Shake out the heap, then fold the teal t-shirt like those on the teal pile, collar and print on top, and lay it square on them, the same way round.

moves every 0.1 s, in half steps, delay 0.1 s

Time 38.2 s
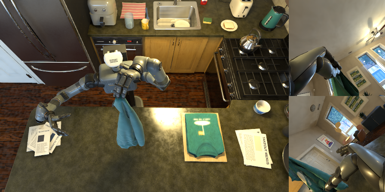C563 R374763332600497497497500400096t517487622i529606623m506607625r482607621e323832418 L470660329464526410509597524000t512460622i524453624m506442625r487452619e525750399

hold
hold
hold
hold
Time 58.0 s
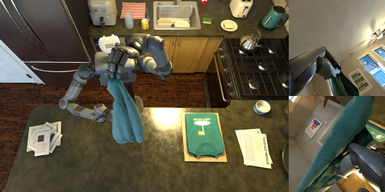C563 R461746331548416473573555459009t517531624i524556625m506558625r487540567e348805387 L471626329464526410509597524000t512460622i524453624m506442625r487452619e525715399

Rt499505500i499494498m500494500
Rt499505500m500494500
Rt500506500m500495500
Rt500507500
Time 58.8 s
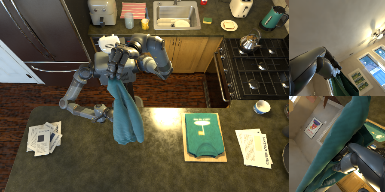C563 R461746331548416473573555459000t516538625i524551625m506550626r487540566e348805387 L471626329464526410509597524000t512460622i524453624m506442625r487452619e525715399

Rt507541476i498478489m500480486r500500497
Rr500500497
Rt507540477r500500497
Rr500500497
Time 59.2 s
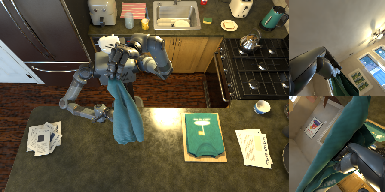C563 R461746331548416473573555459000t516541624i524549625m506547625r487540562e348805387 L471626329464526410509597524000t512460622i524453624m506442625r487452619e525715399

Rr500500497
hold
Rr500501498
hold
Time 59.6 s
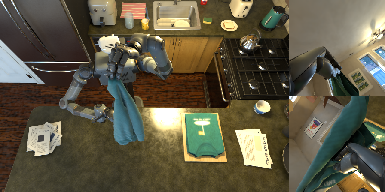C563 R461746331548416473573555459000t516541624i524549625m506547625r487540559e348805387 L471626329464526410509597524000t512460622i524453624m506442625r487452619e525715399

Rr500501499
Rr500501499
R499500502r500501499
R489498507499504504500r500501499 L500502500501500502500
R477494515500506506500 L502504499501500504500
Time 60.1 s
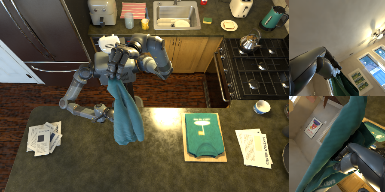C563 R461746332548416473572555458000t516541624i524549625m506547625r487542557e348805388 L471626329464526410509597524000t512460622i524453624m506442625r487452619e525715399

R463488523501508510500e437424511 L502508501502498506500
R450484530500510516500e424400525 L502510501502498508500
R442480537499514521500 L505512503504498507500
R438476538499516521500 L507516502505498509500
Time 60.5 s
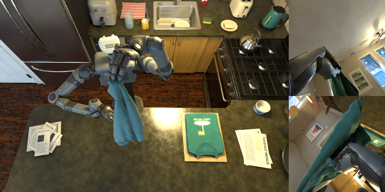C563 R452744337554422469563562454000t516541624i524549625m506547624r486543556e334789390 L471628328464525410504597526000t512460622i523453624m506442625r487451619e527716398

R440474533500516523500 L509518504505498511500
R444474523500516523500 L513516503505498509500
R454476514499516521500e478368595 L513516501504498507500
R467478509499512519500e508348597 L511516501504498507500
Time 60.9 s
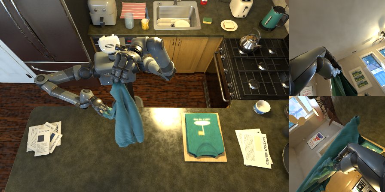C563 R439738343563432462545571447000t516541624i524549624m506546624r486543556e321760408 L473632329464526411497596529000t512460622i523453624m506442625r487451619e530719399

R467476501495512518500e530348604 L513516503504496507500
R464472495491514521500 L515518502506496507500
R461468494492516523500 L518520505506496507500
R461466492491516521500 L519520507506496507500
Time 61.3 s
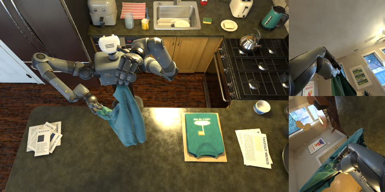C563 R432733343568440459529575440000t516541624i524549624m506546624r486543556e325731429 L476636329464527411491594532000t511460622i523453624m506441625r487451619e533721399

R462464492489514522500 L518522505506496507500
R464464491489514522500 L520522505506496507500
R467464492489516522500 L522524504506496507500
R469462494489516522500 L525524508506496507500
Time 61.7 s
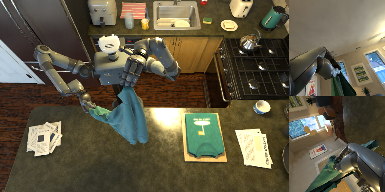C563 R424725341573448455509573432000t516541624i524549624m506546624r486543556e328726442 L481641330465529411484592536000t511460622i523453624m506441625r487451619e538724401

R472458495489514522500 L528522511506496507500
R474460497489514522500 L528522511506496507500
R474462495491514521500 L525524508506496507500
R475462492491514521500 L522524506506496507500
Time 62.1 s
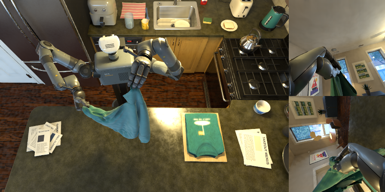C563 R418717340575457450489567427000t516541624i524549624m506546624r486543556e331725450 L487646332466531411478589539000t511460622i523453624m506441625r487451619e543727404

R475460492489516522500e512490515 L524524506508496506500
R479462493489516522500 L524522506508496506500
R482460495489514522500e502496501 L524520506506496507500i498522488
R482462495490512523500e493504489 L524520506506496507500
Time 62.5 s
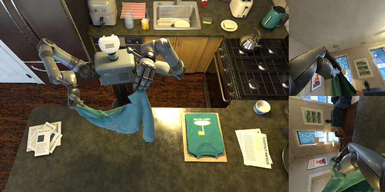C563 R413709338576466444470558424000t516541624i524549624m506546624r486543556e333723453 L492652333468534412473586543000t511459622i523455623m506441625r487451619e548729407

R482462495490510523500e487508481 L521522502505496505500
R483462492490508525500e484512471 L519522501505496503500m500514493
R485462490488506526500e482514463 L519520501505496505500
R484462488490506525500e486510464 L521520502505496505500
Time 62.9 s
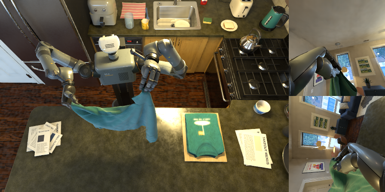C563 R409701336577477441455546423000t516541624i524549624m506546624r486543556e330725449 L497656334469535412468583545000t510459622i523455623m506441625r487451619e551732410

R486462487490508523500e494500471 L521520502505496505500
R488462487490508523500e501494475 L521520502505496503500
R490460486488506526500e505490480 L521520502505496503500
R491462484488506526500 L523520500505496505500t512464480
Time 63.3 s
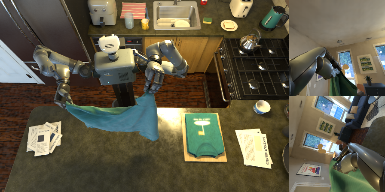C563 R406693333578487439444530423000t516541624i524549624m506546624r486543556e328726442 L502661335470538412464581547000t510459622i523457622m506440625r487451619e554734412

R491462482490508525500 L520518499505496505500
R491462482490508525500 L520520499505496505500
R493462483488506524500 L521520501505496505500
R495460483488506524500 L521518501505496503500
